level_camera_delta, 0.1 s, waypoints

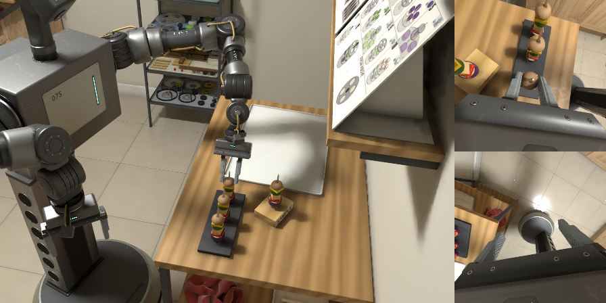R -323 830 667, 0 100 0, -89 0 -45, 110. L 32 939 1012, -11 84 -53, -98 0 20, 33. Base. Camera 1053, 2 63 77, 100 -3 0

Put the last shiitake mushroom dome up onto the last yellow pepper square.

R500500500500500500500 L500499500500499500516 B500500501
